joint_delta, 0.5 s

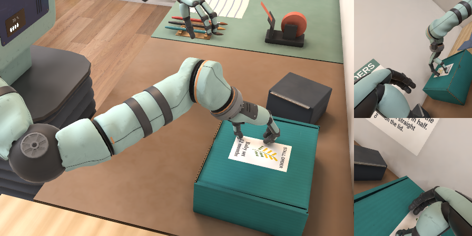R joints 63 33 -44 83 61 -73 70, 634 -62 97, 4 26 -97, 99 13 8, 40, tips 14 13 105, 17 65 106, 3 66 105. L joints 81 88 -83 139 20 -38 97, 467 151 202, 41 -29 -87, -71 50 -50, 60, tips 13 -3 105, 18 -75 106, 3 -76 105. Torso joints 226. Base. Camera 657 -693 642, -22 74 -63, 96 28 0

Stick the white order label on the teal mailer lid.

R501506504517503487512498t500502500m500500500 L500501500501500499500499t500500500i500500500m500500500 B500500500
